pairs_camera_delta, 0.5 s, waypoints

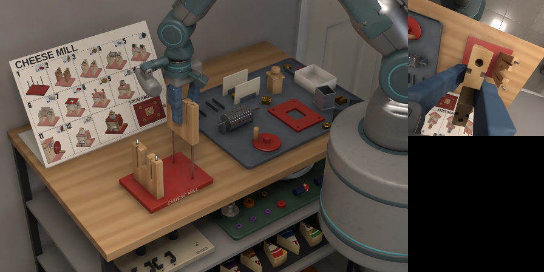R -63 -48 1708, 0 81 59, -79 36 -50, 19. Base. Camera 1165, 1 -81 -59

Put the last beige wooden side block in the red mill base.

position x=+1 y=+11 z=+7 grip=-10 | base forward=+0 left=+0 turn_left=+0.0
